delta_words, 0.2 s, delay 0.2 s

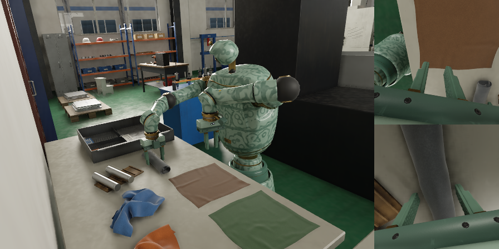R -193 546 1088, 1 100 0, 85 -1 52, 68. L 76 437 979, 0 100 0, -96 0 -29, 30. Base. Camera 570, -2 32 95, 100 7 0

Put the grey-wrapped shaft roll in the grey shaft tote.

R down 4 L right 0 B500500500
